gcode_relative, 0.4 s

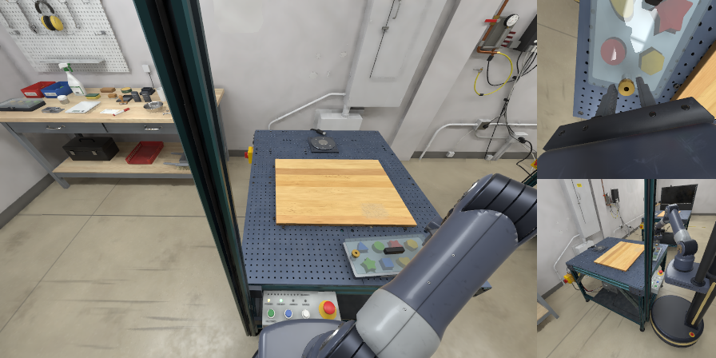R 412 -452 68, 0 0 -100, 82 58 0, 36. Base. Head 0 43. Camera 24 152 776, 73 0 -68, 0 -100 0

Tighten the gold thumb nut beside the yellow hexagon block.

G91 G1 X0.8 Y0.1 Z-0.1 A-0.3 B-0.1 C31.1 S18.8
